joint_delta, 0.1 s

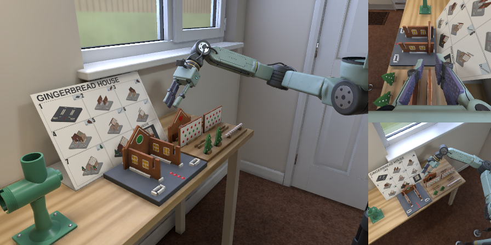R joints 37 85 -71 89 -63 73 -44, 769 226 178, -5 74 -67, 100 7 0, 26. Torso joints 615. Base. Camera 154 910 475, 59 -72 -38, -77 -63 0

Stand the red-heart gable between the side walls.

R543494513491518540462500
